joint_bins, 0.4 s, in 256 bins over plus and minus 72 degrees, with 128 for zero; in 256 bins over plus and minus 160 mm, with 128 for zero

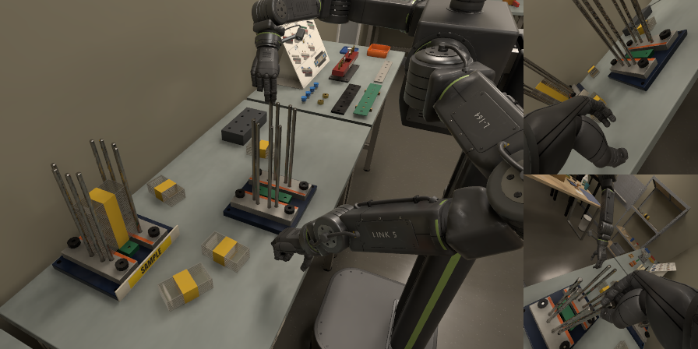R joints 91 11 -85 88 111 -64 -34, 426 127 305, -1 -1 -100, -32 95 0, 1, tips 13 32 104, 21 47 105, 5 44 105, -8 35 48, -18 35 44. L joints 85 119 -133 129 49 -16 11, 248 400 73, 0 0 -100, -96 27 0, 43, tips 13 -11 104, 20 -67 105, 5 -67 105, -8 -34 55, -18 -33 50. Torso joints 847. Base. Camera 103 882 691, 33 -72 -61, -91 -42 1

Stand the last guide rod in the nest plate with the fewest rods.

128 128 128 128 128 128 128 0 129 129 128 128 127 128 128 128 128 128 128 128 128 128 128 128 128 128 128 128 128 128 134 128 128 128 128 128 128 128 128 128 128 128 128 128 128 128 128 128 128 128
